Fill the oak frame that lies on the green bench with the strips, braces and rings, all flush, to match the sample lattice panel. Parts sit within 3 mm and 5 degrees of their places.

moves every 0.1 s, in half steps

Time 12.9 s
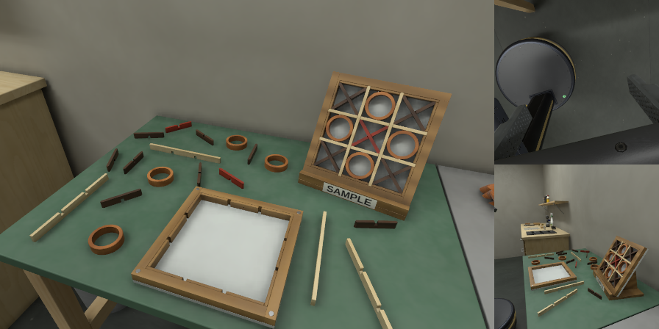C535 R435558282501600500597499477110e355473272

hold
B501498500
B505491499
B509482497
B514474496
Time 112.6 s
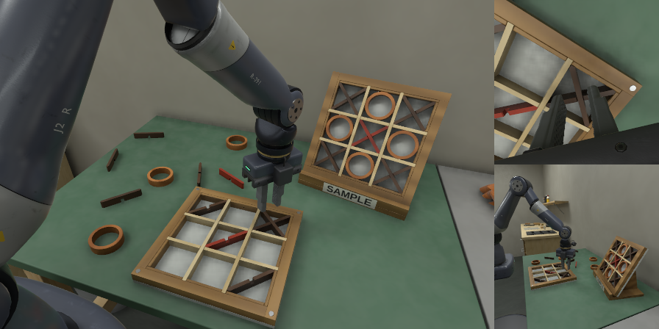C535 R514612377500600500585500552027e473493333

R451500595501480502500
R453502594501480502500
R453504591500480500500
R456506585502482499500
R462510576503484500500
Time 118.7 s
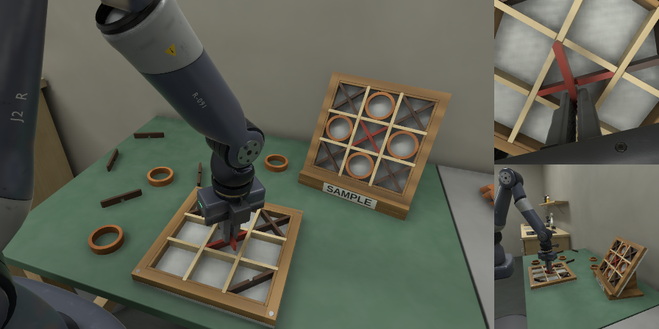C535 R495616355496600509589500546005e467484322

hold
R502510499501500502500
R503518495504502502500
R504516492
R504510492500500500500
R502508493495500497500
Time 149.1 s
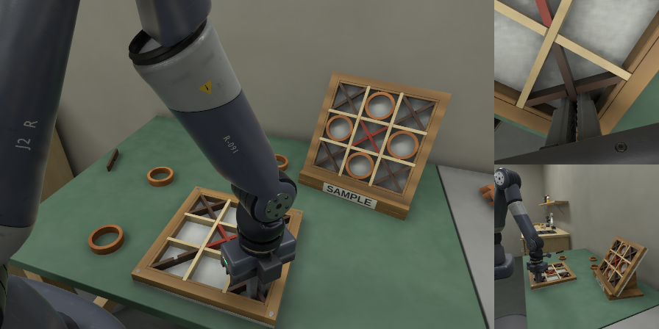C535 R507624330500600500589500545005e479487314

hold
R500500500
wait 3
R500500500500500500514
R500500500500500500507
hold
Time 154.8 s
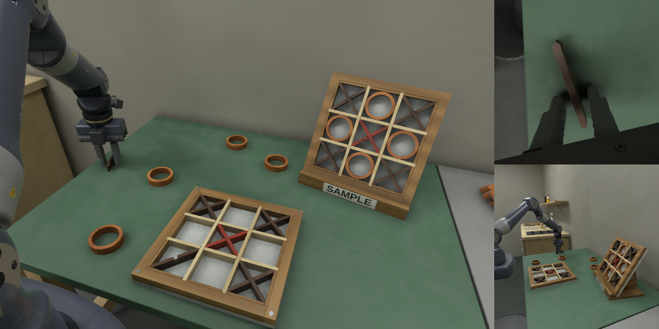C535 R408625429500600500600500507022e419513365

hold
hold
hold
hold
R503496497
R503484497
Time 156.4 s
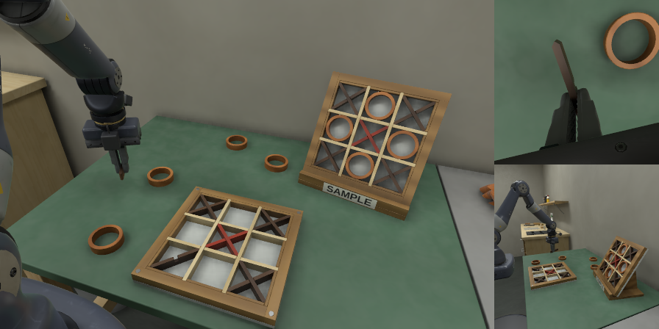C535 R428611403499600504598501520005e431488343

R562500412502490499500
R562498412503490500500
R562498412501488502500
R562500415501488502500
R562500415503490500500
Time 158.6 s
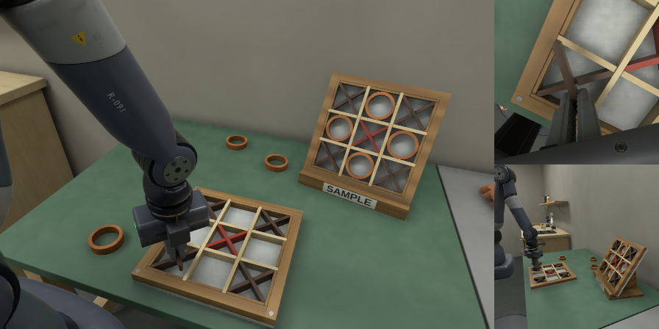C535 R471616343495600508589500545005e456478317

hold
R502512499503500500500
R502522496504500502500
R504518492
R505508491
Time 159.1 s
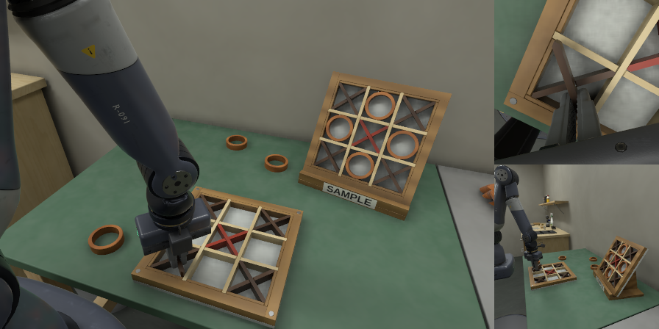C535 R472620342495599510589500545005e459480319

R502506493495500497500
R500510497491500495500
R500514500488498495500
R500516500488500495500
R501514502491500495500
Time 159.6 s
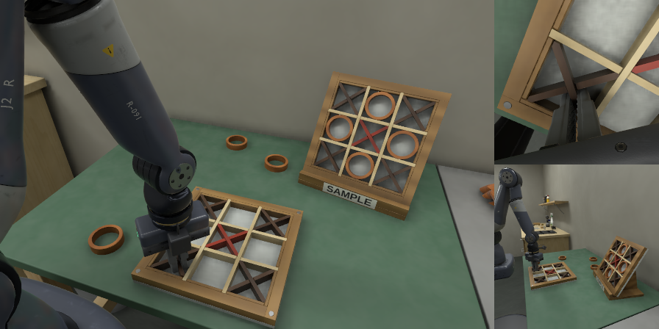C535 R472623342499600501589500545005e460482324

R500512503
R500508500
hold
hold
R500500500
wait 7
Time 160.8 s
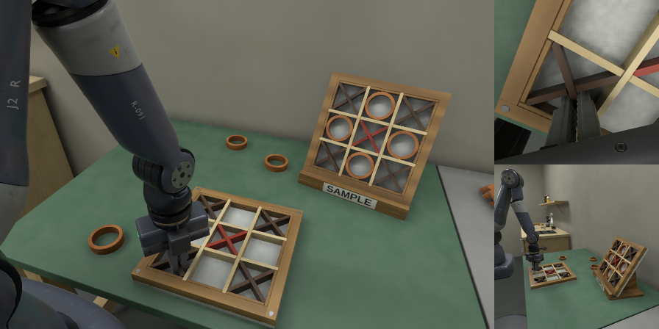C535 R472624343500600500589500546005e460483326

R500500500500500500514
R500500500500500500507
hold
hold
R500496497
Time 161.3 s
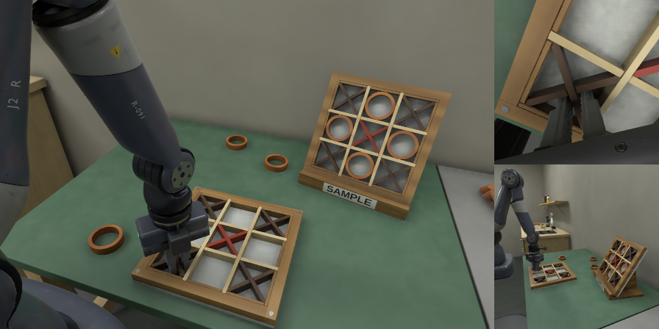C535 R472624343500600500589500546012e460483326

R500488497
R497476500
R488454505
R475442510500500500509
R448456522
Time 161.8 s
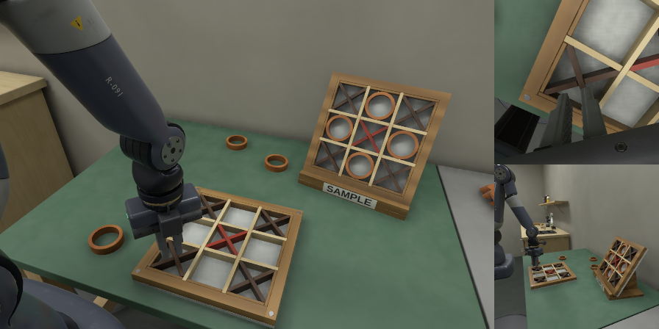C535 R468613344500600500589500546018e452477318

R425478531
R414492537500500500500
R413500539
R411504540
R414508537
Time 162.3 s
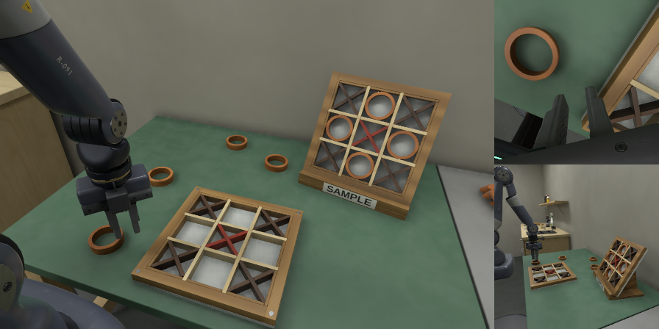C535 R444612355501600500589500546021e439476320

R423510532
R436512529
R457512520
R475510510
hold
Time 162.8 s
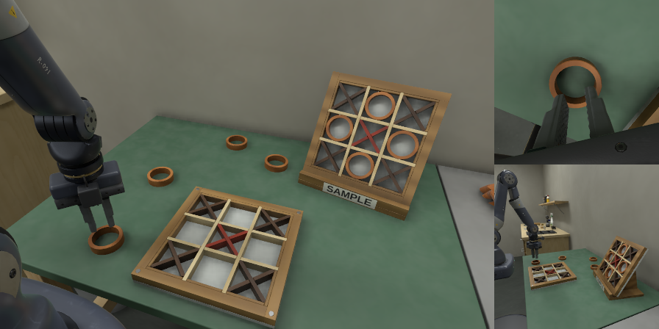C535 R431615360500600500589500546021e432478327

hold
R500502500
R498516501
R497532503
R498540501
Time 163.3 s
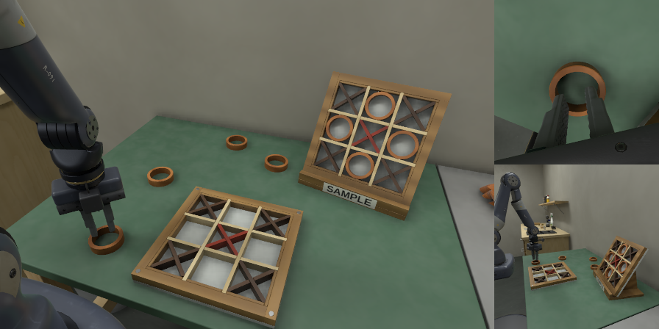C535 R430619361500600500589500545021e431481331

R500540500
R502530499
R502518499500500500511
hold
hold
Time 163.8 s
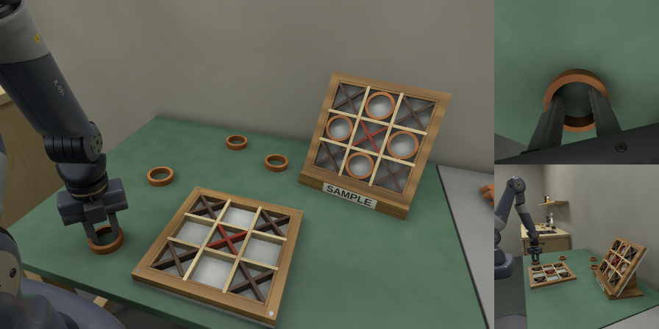C535 R430625361500600500589500545030e431485339

R502500499
R502498499
R502488499
R502472499
R507448499
R521432501503500500500
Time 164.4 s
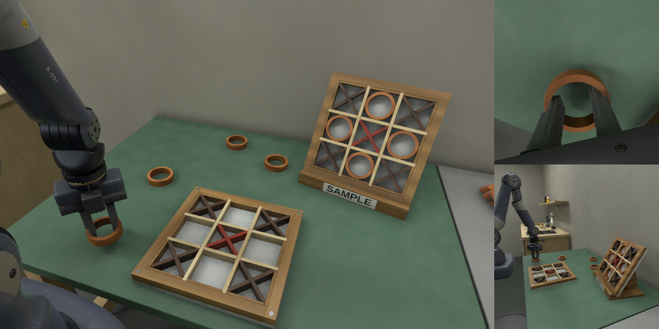C535 R431617361500600500589500546030e432481332

R552448504504500502500
R582474505505500503500
R599490507507500505500
R602498507508500504500
R603504508508500504500
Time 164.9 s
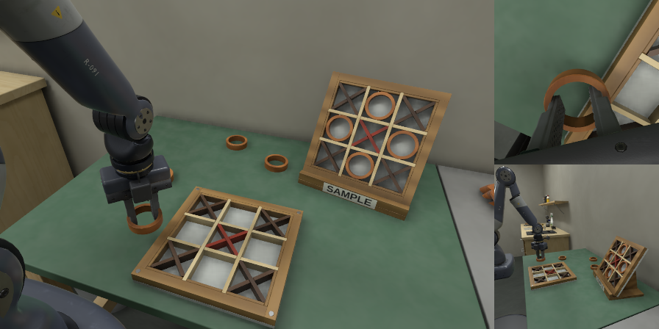C535 R452612362496600506589501546030e443477323

R599508509507500502500
R590514509507500502500
R575518506506500501500
R549518503504500499500
R530514501503500500500
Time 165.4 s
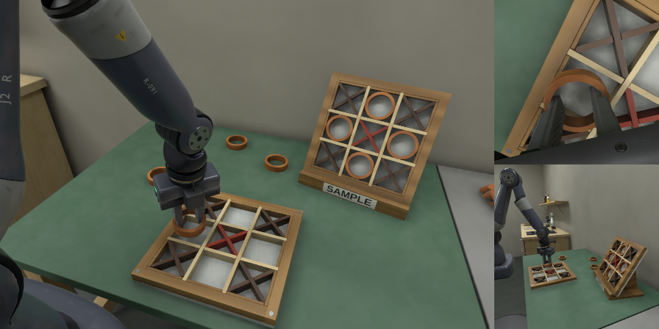C535 R474616364494599512589500546030e456482326

R513506500
hold
R500500500
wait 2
R498508501503500500500
R498516501
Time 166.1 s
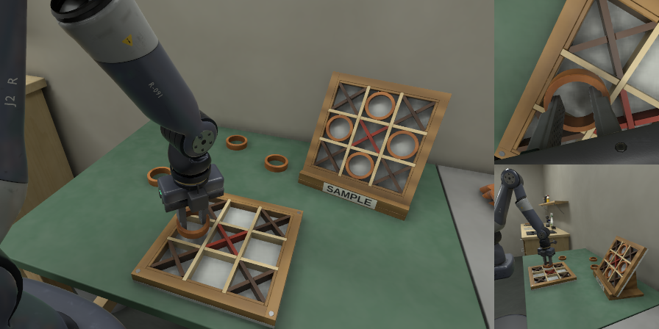C535 R475617365494599513589500546030e458483327

R502514496
R503508495
R501508494493500498500
R500510497488500495500
R500514500485500491500
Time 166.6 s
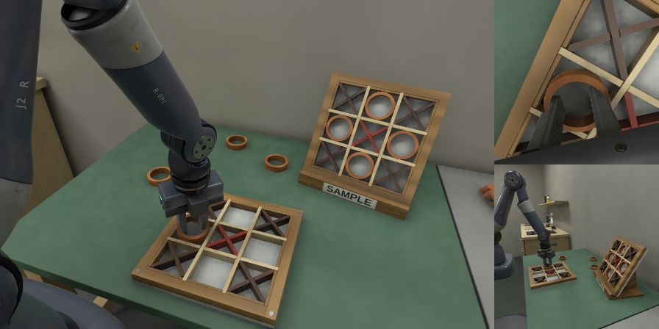C535 R475620364495600508589501546030e459485330

R500516500485500491500
R501516502491500495500
R500512500495500497500
hold
hold
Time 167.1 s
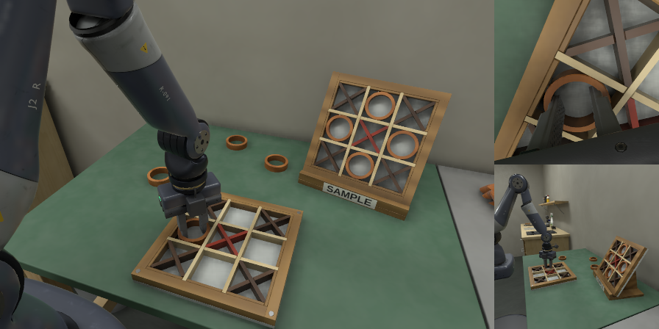C535 R476623364500600500589500546030e459487335

R500502497500500500490
hold
hold
R500500500
R500498500
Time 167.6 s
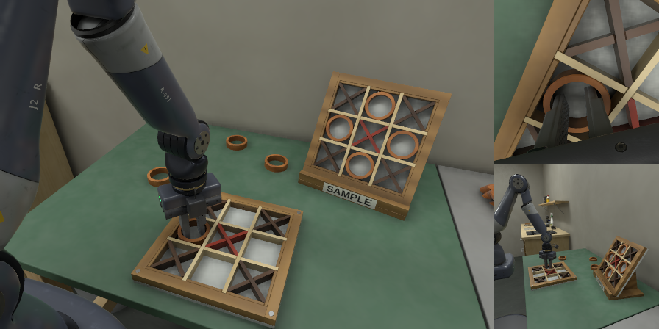C535 R476624364500600500589500546020e459488335

R500486500
R498472501
R493452511500500500504
R485440526
R470454551
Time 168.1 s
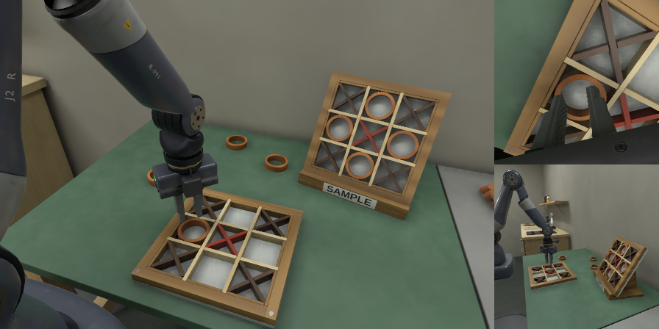C535 R473613369500600500589500546024e454483329

R456480573500500500497
R451496585
R449500586
R450500588
R449500589
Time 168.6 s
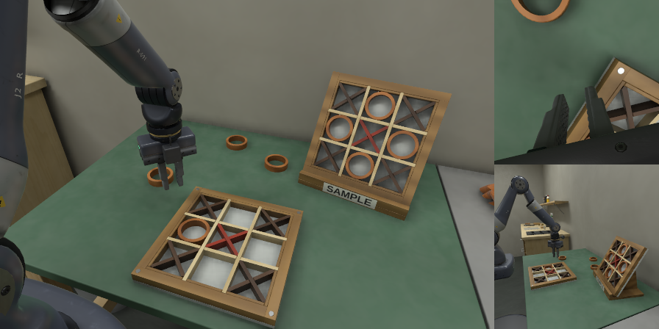C535 R459612392500600500589500546021e446487339

R449504586
R449506583
R457508574
R464510563
R475510542
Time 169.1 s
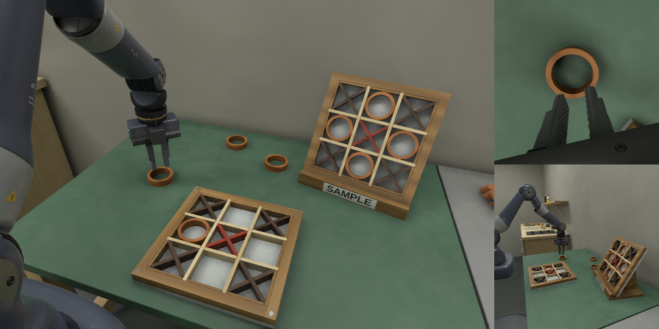C535 R447614413500600500589500546021e440496352

R484508524
R495504509
hold
hold
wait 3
R500496497
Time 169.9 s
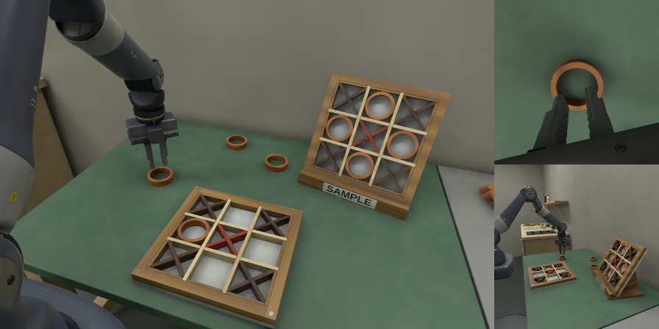C535 R446615415500600500589500546021e439498354

hold
hold
hold
R502514499
R502530499
R502540499
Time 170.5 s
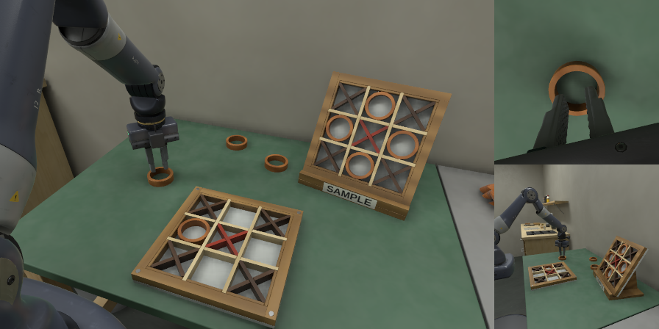C535 R446618415500600500589500546021e440499355

R502538496
R500528497
R500516497500500500512
hold
hold
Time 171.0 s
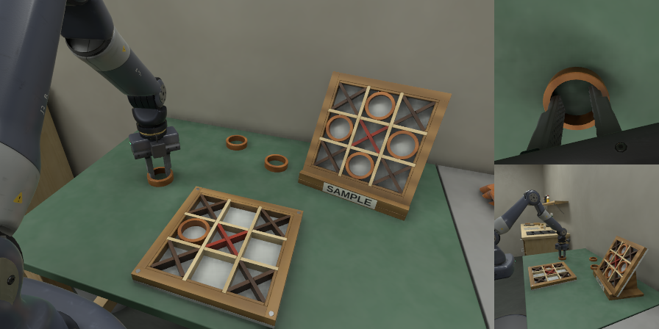C535 R446625415500600500589500546030e440503359

hold
R502496499
R502484499
R502468496
R507448486
R515434472501500502500
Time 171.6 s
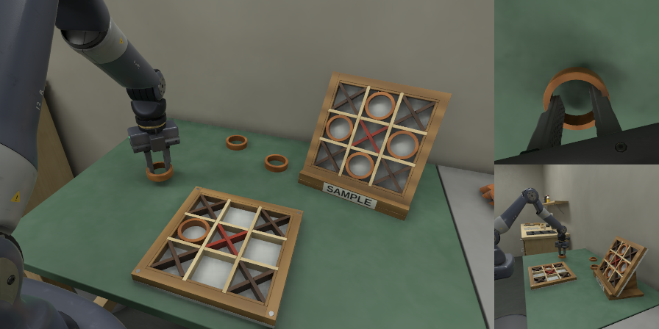C535 R447618414500600500589500546030e440499355

R531448443504500502500
R545474416504500502500
R552492405504500502500
R552498405504500502500
R553500404503500503500
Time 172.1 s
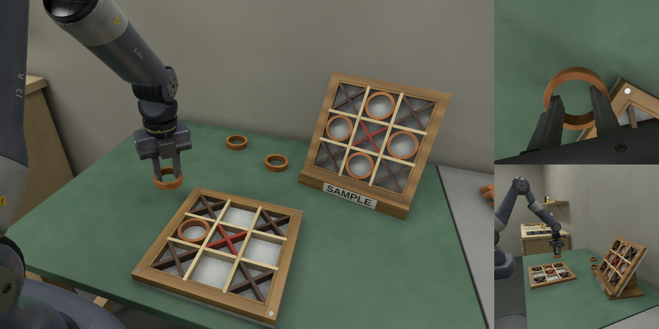C535 R457612396498600504589500546030e446487339

R552498405503500503500
R552498405504500502500
R552500403504500502500
R552500405504502502500
R551500408504502502500
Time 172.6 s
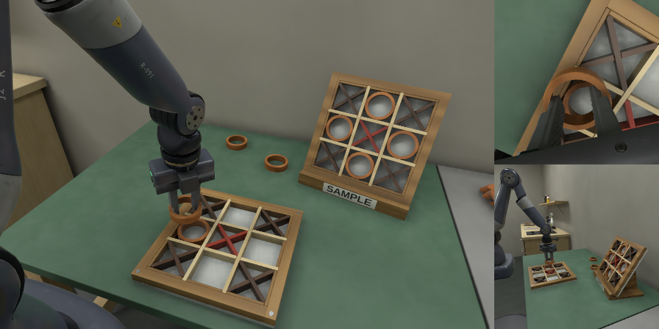C535 R473612367495600508589500545030e454480325

R552502405503500500500
R551506408503500500500
R545512419504500502500
R538516433
R526516453
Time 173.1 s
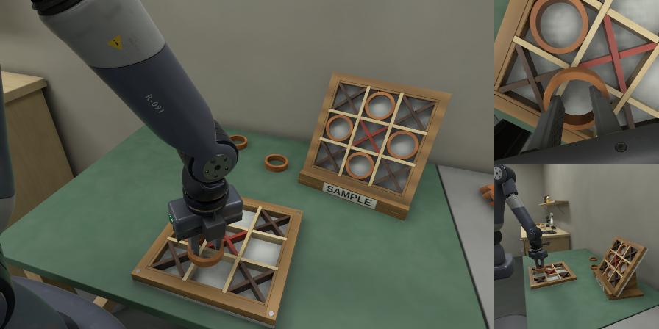C535 R485614345494599512589500545030e462479314

R515514474500500500500
R507508489
hold
hold
hold
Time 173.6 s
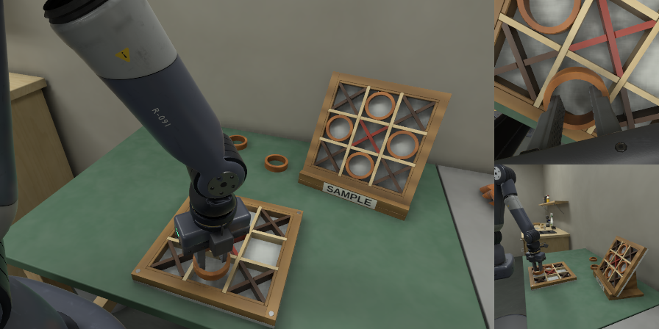C535 R488616340494599512589500545030e465480313

hold
hold
R498500501
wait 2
R500500500
hold
R500502500
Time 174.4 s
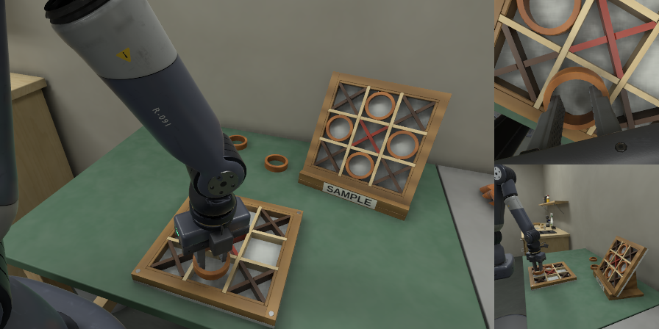C535 R488616341494599512589500545030e465480314

R500508500501500502500
R500514497
R503512495503500500500
R502508493500500500500
R501508494493500498500
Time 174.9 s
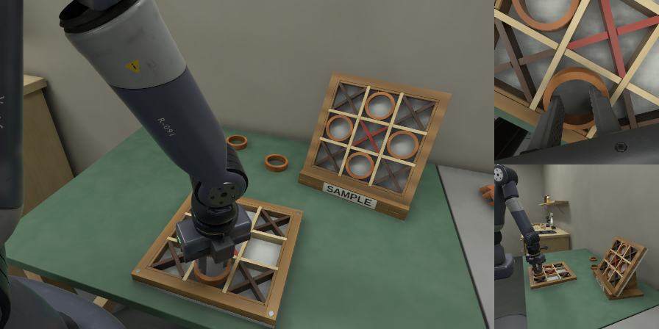C535 R488619340493599512589501545030e468482315

R500510497488500495500
R500514500485500491500
R500516503485500491500
R500514503489500493500
R500510500495500497500
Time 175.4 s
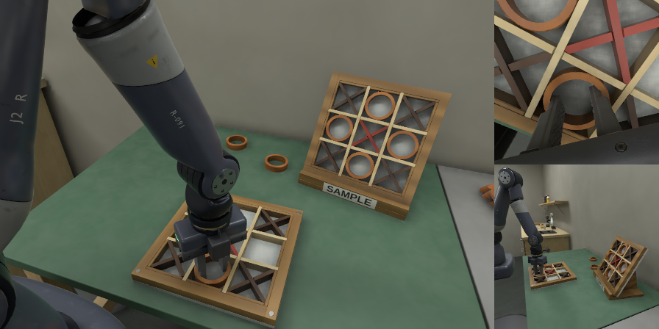C535 R488623340500600501589500545030e468484321

R500506500
hold
hold
R500502500500500500490
hold
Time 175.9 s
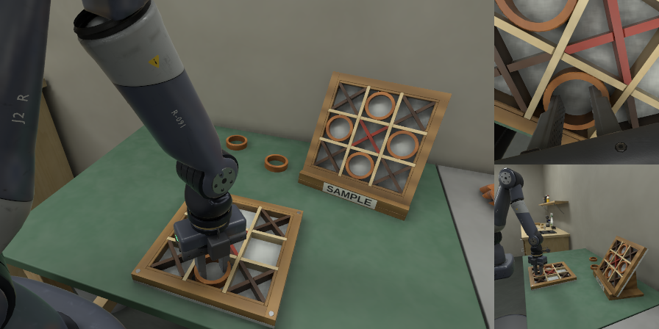C535 R488623340500600500589500545025e468484322

hold
hold
R499492498
R499480498
R504462507500502500500
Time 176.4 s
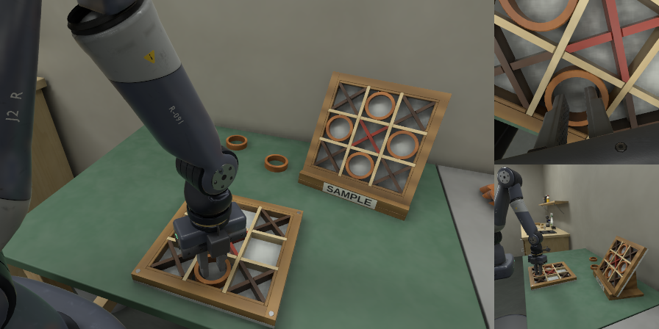C535 R488621340500600500589500545020e467483321

R509442524501508502504
R518446550504518502500
R531470578504530502500
R539490597504536502496
R540498602506536501500
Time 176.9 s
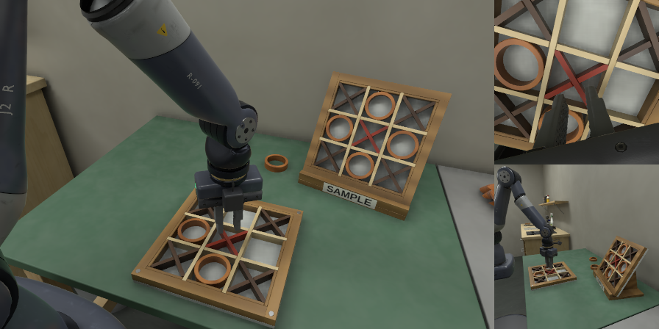C535 R495611359499600503597500522020e463482321

R539500600507536499500
R539502600508536501500
R540502602508536501500
R542500601507538499500
R542500601506538498500
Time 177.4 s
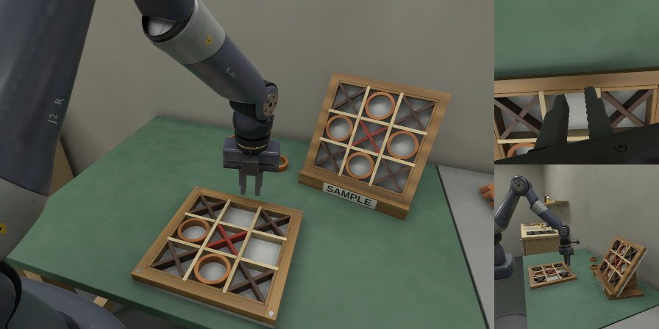C535 R505612385501600509600500491020e469491334

R540500599506536498500
R540500599507536499500
R542500601507536499500
R540500599507536496500
R540502599506536495500
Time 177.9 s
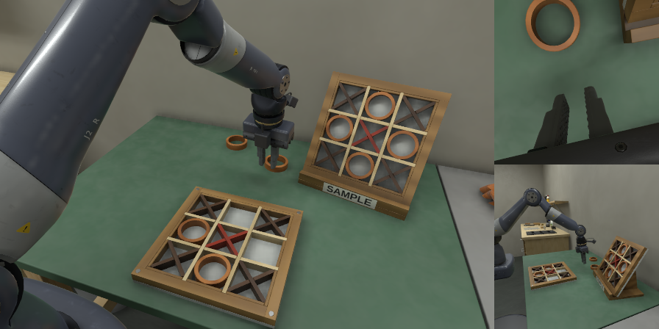C535 R516612413506599513590500457020e473505348

R538504593505534496500
R533510581505530496500
R527510561505524496500
R516508538505514496500
R508506519504508499500
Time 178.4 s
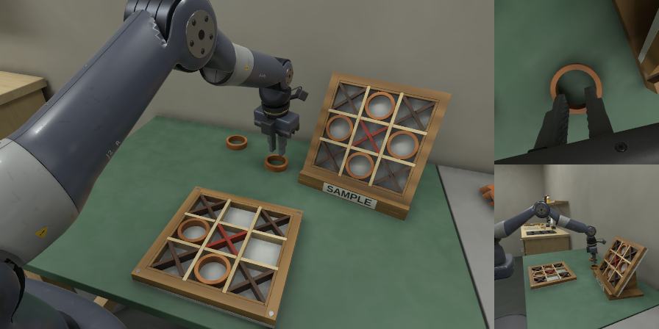C535 R524615433512598514577500436020e476522358

hold
R502500499
hold
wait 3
R500496497
hold
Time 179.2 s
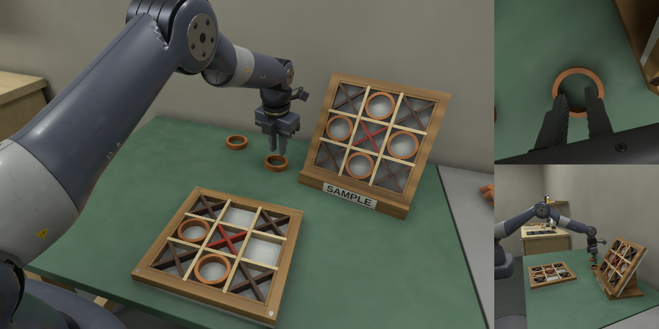C535 R525615433512598515576500435020e476523359

hold
hold
R497514497
R496528498
R496536498
R499536498
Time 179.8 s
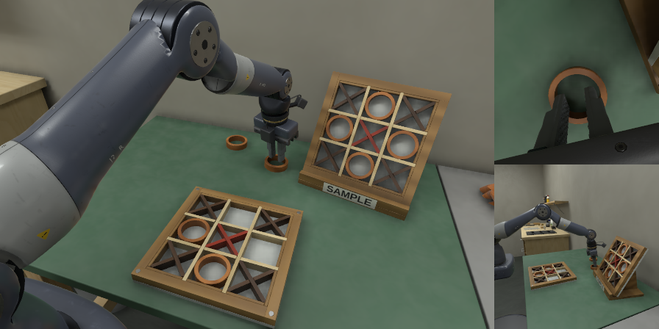C535 R524621433512598515576500435020e477525360

R500528497
R500514497500500500512
R500504497
hold
hold
R499498498
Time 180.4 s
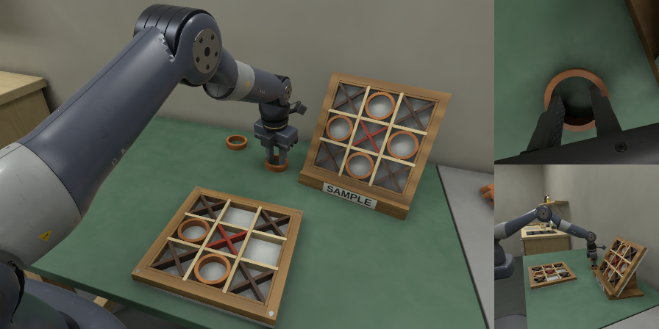C535 R525624433512598515576500435030e477528361

R499486498
R497468497
R493446485502502499500
R487434469502506499500
R474450441503512497500
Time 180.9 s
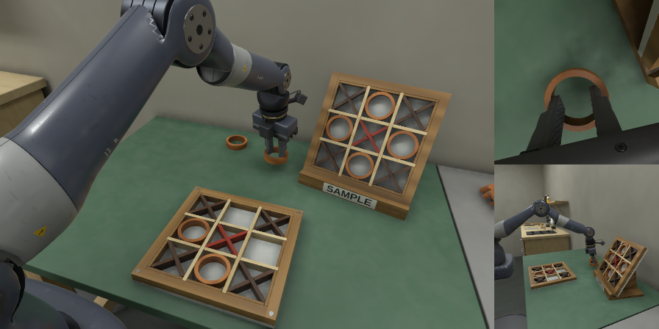C535 R523614430513598515575500433030e475518357

R463476414503518495500
R457492401503520495500
R456496399503518495500
R457498398503518495500
R457500398502520496500
